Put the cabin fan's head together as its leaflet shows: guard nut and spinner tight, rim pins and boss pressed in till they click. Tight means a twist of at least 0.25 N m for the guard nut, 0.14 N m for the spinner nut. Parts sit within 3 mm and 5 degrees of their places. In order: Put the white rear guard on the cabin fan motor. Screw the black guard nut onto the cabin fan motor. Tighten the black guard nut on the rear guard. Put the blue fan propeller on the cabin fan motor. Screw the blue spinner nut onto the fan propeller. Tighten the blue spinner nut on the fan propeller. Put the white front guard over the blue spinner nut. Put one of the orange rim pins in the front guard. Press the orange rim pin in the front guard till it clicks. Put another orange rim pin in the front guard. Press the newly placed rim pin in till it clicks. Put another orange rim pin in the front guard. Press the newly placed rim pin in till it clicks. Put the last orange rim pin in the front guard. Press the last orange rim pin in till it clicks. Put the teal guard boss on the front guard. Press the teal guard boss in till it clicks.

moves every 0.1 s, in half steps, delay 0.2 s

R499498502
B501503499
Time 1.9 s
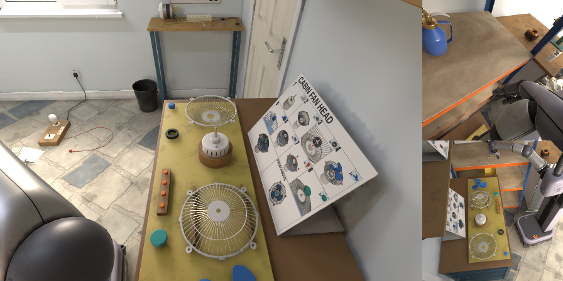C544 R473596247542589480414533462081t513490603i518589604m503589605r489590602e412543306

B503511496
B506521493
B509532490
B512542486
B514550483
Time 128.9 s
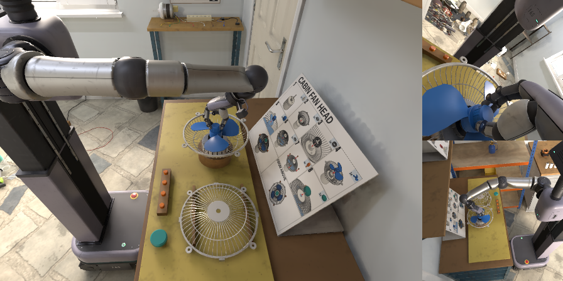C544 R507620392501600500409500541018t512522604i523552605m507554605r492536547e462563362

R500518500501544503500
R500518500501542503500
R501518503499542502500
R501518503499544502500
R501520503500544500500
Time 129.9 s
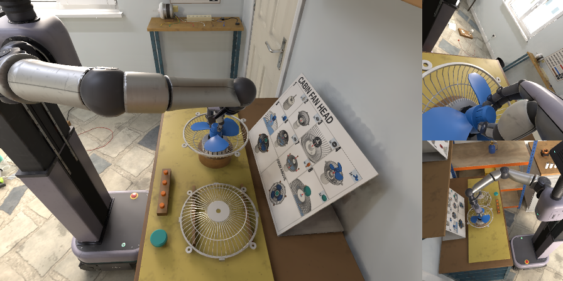C544 R507621392501600501453500588018t509523603i521552605m506555604r492536546e456559343

R503520502499528502500
hold
hold
hold
R506510502499498502500t507525492i498489496m498488496
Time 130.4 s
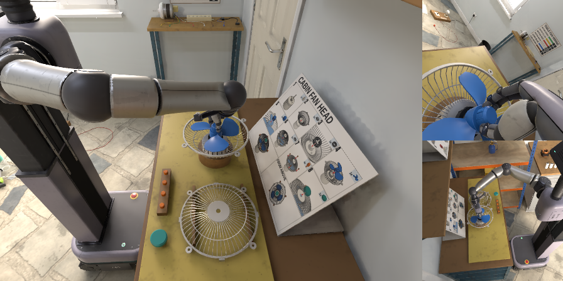C544 R507621392500600501477499597017t506523603i520551604m506555604r492536546e453557337

R504516501t502509498i499496499m499496499
R504514501t500499500i500501500m500501500
R504506501498500499500t500498500i499502500m501502500e496504495
R504488501498502499500t500497500i500503500m501503500e494502491
R502476501t500496500i500504500m501504500e494498491
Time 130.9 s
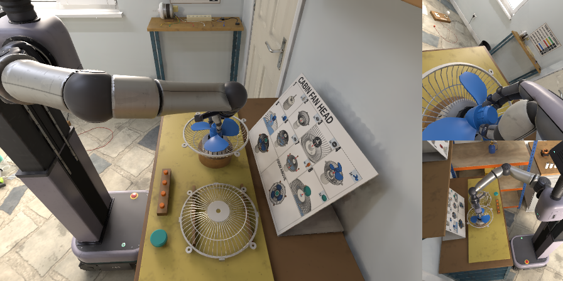C544 R507621392500600501476499597021t506521603i521552605m506557604r492536546e453557337

R501476503498502499500t503492500i500511500m500510500r500499504e496496495
R499484502t505493501i499512500m499508500r500497505
Rt505495501i498510500m499504500r500498506
Rt504498501i499503500r500499505
Rr500500504
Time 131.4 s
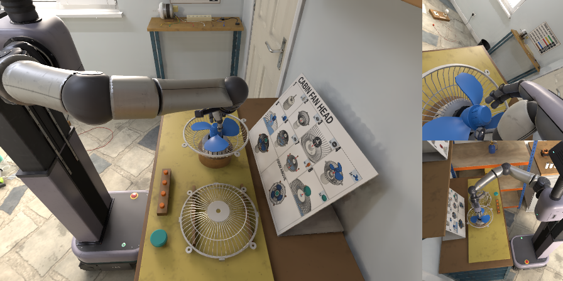C544 R508618391500600500477500597040t509514604i521565605m506566605r492534550e452557336

Ri500498500
hold
R497500505r500500501
hold
hold
hold
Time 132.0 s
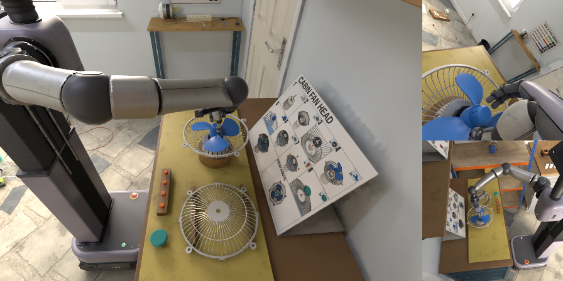C544 R508618391500600500477500597041t512512604i520566605m506566605r492534555e452557336

R496502502
R496506502
hold
R499502502
hold
hold
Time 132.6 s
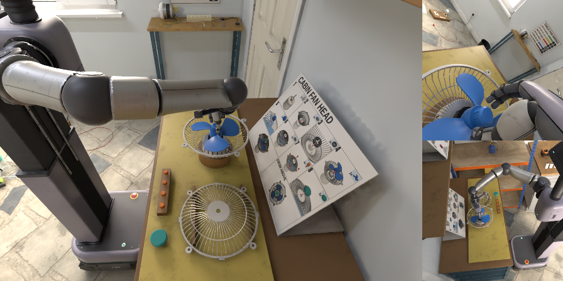C544 R507619392500600500477500597041t512512604i520566605m506566605r492534555e452557336

hold
Rt500505500i500495500m499496500
hold
Rm500496500
Rt500504500i500496500m500496500
Rt500504500i500496500m500496500
Rt500504500i500496500m500496500
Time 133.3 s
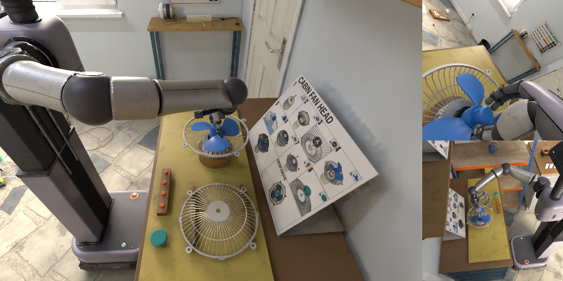C544 R507619392500600500477500597032t512517604i520561605m505562605r492534555e452558336

Rt500504500i500496500m500496500
Rt500504500i500496500m500496500
Rt500499500i500496500m500501500
Rt501506498i499498499m500498499
Rt502519494i499493498m500492497r500500498
Rt503525491i498490496m500489496
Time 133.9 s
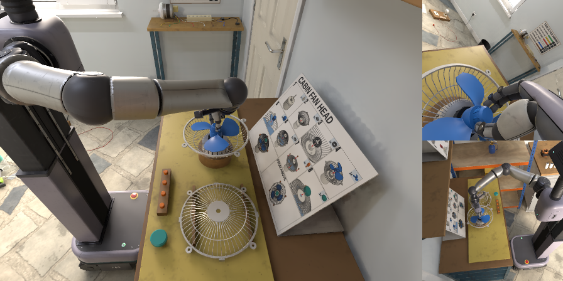C544 R507619392500600500477500597024t512520605i520555605m505557605r492534555e452558336

Rt502523493r500500497
Rt502522493i498489497
Ri499489497r500500498
Rr500500498
Rr500500498
hold
R498502503500506500500r500500498
R498508503500514500500
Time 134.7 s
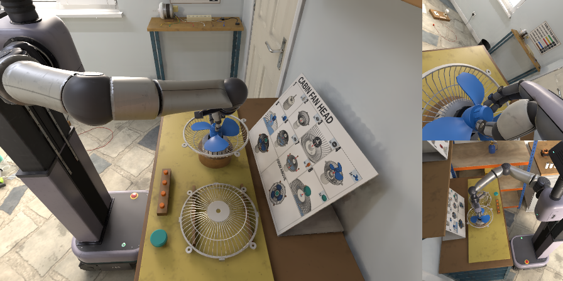C544 R507619392500600500477500597020t513523604i520555605m506556604r492534551e452558336

R498512503500522500500
R498518503500526500500t502525490i498488496m499488495r500501498
R499522502499522502500t504528489i498487496m499487495
R499524502499514502500t505531486i497486495m499486494
Rm499486495r500501499
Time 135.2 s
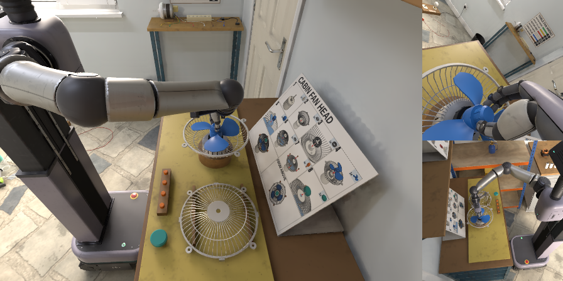C544 R507620392501600500488500599020t511523604i521554605m506556604r492534549e451557334

hold
R502520501
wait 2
R502520501499506502500
R502520501499520502500
R502522501499524502500
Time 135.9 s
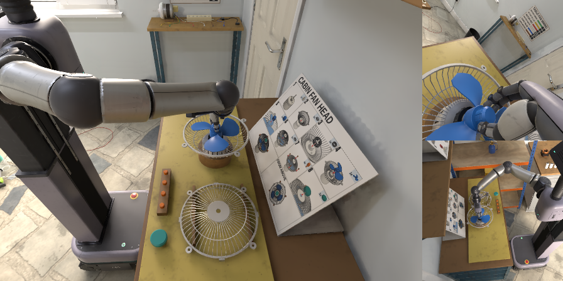C544 R507620392501600501494499600019t509523604i520553604m505556604r492536547e450557333

R503522502499518502500
hold
hold
hold
hold
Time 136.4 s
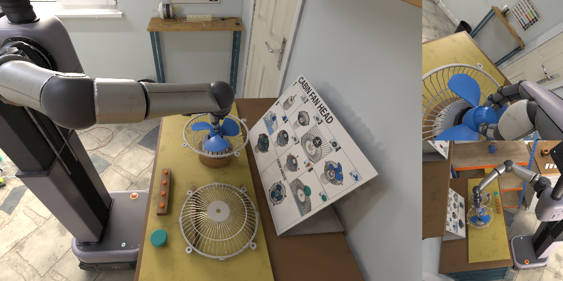C544 R507620392501600501506499600019t507523603i520552604m505556604r492536547e449556331

hold
R499514502497502501500
R502516501497510501500
R502520501499520502500
R500520500499528502500
R500520500499530502500
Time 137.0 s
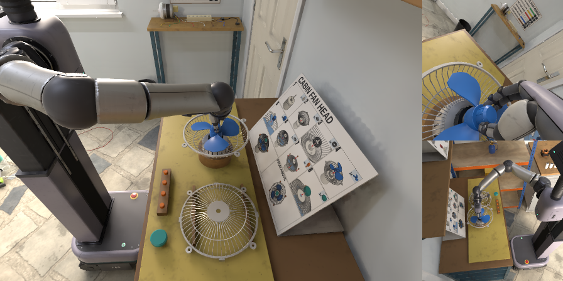C544 R507621392501600501508499600018t508523603i520553604m505555604r492536547e449555331

R499520502499530502500
R502520501499530502500
R502520501499522502500
R500520500
hold
